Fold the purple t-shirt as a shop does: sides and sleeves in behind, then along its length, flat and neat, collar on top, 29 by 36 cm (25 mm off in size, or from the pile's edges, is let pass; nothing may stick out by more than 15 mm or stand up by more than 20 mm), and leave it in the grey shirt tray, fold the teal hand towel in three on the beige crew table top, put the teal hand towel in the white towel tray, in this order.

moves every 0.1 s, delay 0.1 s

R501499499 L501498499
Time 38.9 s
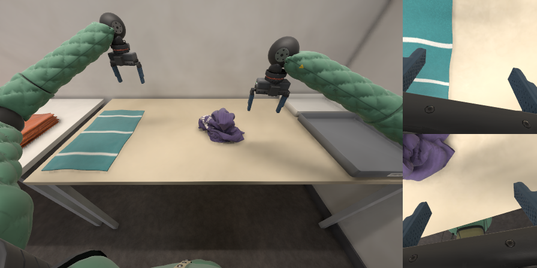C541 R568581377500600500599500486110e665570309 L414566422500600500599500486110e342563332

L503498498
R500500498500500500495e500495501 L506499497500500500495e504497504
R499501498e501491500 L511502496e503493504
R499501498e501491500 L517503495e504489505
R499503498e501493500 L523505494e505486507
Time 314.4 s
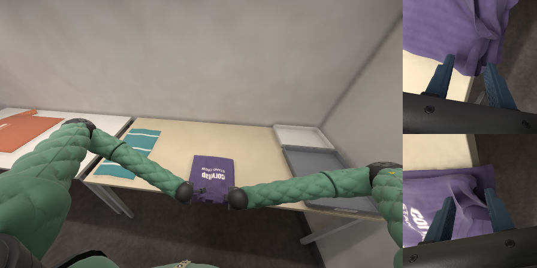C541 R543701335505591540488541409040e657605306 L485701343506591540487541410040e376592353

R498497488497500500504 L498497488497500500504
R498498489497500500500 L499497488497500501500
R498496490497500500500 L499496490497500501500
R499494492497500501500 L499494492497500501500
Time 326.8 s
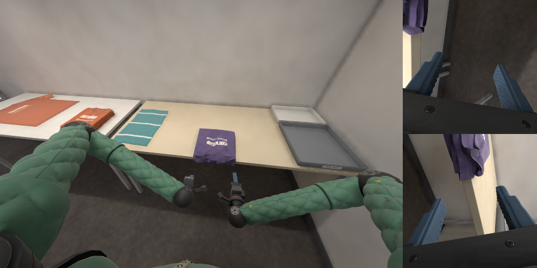C541 R548680356513522597503402521067e654614304 L488686353510570570490571431067e375594352

R500505511504500500500 L505500520517500498500
R500505511504500500503e496508499 L505501520517500498503
R501505511505500499500 L505500518517500497500e504518496
R500505510505500499503 L504500518517500497504e500524490
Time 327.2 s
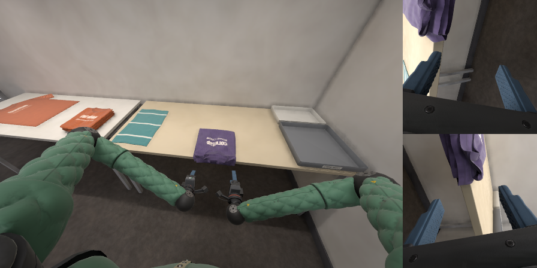C541 R548683361514515598502401515073e652616305 L490687362512551585493586449073e377601351

R499504510505500499500 L504500517517500498500e503522492
R499505509504500500504 L503500517516500498503e507517496
R499505509504500500500 L504500515515500498500e505519494
R500504509504500500503 L504500514514500498503e501522490
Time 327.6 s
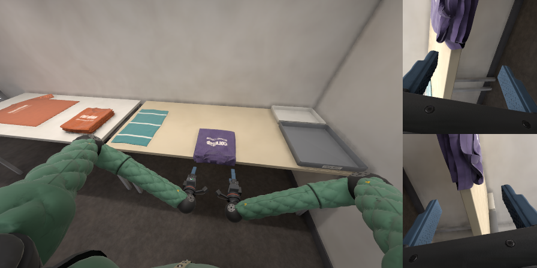C541 R548685365514509599501400509080e650618306 L492688369514530594496595470080e379609348

R500504508504500499500 L503500514514500498500e503518493
R500503507503500499503 L503499513513501498503
R500503506503500499500 L503500511512501499500
R500502506503500500504 L502500509510500499504e506512496
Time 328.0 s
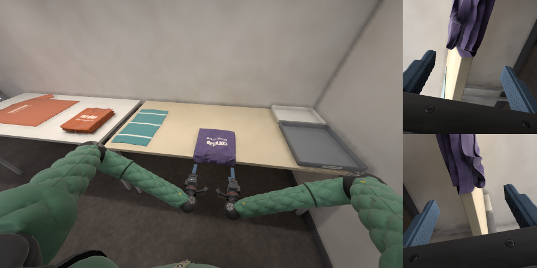C541 R548687369514504599500400504086e648620307 L493688375515511598499599489086e380616345

R500502505503500500500 L502499508508500499500e504512495
R499501504 L502499506507500499500e505509498
L501499503
L500499500502500500500
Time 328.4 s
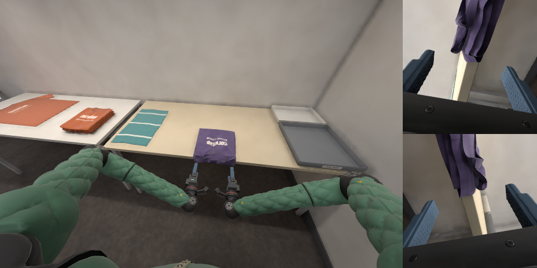C541 R548688371514501599500400501090e646621307 L494688378515500599500600500090e382620344

hold
hold
R501499502 L500498502
R501499504 L501499505500500500504
